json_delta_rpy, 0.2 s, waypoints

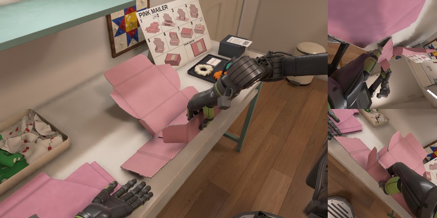R 389 58 93, -10 -3 -99, 97 23 -11, 0, tips 16 45 121, 20 59 125, 4 57 124, -12 54 122, -28 56 110. L 427 330 136, 26 -85 45, 5 48 88, 28, tips 55 -104 75, 27 -141 100, 5 -153 102, -18 -145 97, -40 -123 85. Base. Camera 135 528 596, 50 -58 -64, -76 -65 0

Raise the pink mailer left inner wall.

{"right": {"position": {"x": -0.1, "y": -0.2, "z": -0.4}, "thumb": {"thumb_x": 2.0, "thumb_y": 16.0, "thumb_z": -7.0}, "index": {"index_x": 0.1, "index_y": -13.1, "index_z": -5.0}, "middle": {"middle_x": 0.0, "middle_y": -1.0, "middle_z": 0.0}, "ring": {"ring_x": 0.0, "ring_y": 1.0, "ring_z": 0.0}, "little": {"little_x": 0.1, "little_y": 0.0, "little_z": 0.0}}, "left": {"position": {"x": 9.3, "y": -17.4, "z": -6.7}, "rotation": {"roll": 0.5, "pitch": 2.5, "yaw": 0.5}, "thumb": {"thumb_x": -0.2, "thumb_y": 0.0, "thumb_z": -0.8}, "index": {"index_x": -0.2, "index_y": -2.8, "index_z": -4.1}, "middle": {"middle_x": -0.7, "middle_y": 0.1, "middle_z": 0.1}, "ring": {"ring_x": 0.0, "ring_y": 0.1, "ring_z": 0.1}, "little": {"little_x": 0.1, "little_y": 0.3, "little_z": 0.4}}, "base": {"forward": 0.1, "left": 0.0, "turn_left": 0.0}}
